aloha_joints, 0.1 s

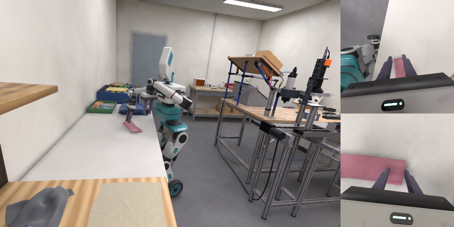R joints 72 38 -81 119 -115 88 79, 426 -108 851, 22 7 -97, 1 -100 -7, 54. L joints 95 62 -68 113 -73 106 152, 393 258 1048, 3 -14 -99, 99 11 1, 36. Torso joints 331. Base. Camera 953 1465 1455, -52 -80 -29, -85 52 9
[1.662, 1.078, -1.179, 1.969, -1.267, 1.852, 2.654, 0.28, 1.265, 0.664, -1.417, 2.083, -2.008, 1.544, 1.385, 0.42, 0.331, 0.000, 0.000, 0.000]

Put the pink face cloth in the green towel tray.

[1.663, 1.078, -1.179, 1.968, -1.267, 1.852, 2.655, 0.28, 1.254, 0.669, -1.423, 2.082, -2.021, 1.535, 1.387, 0.42, 0.331, 0.000, 0.000, 0.000]
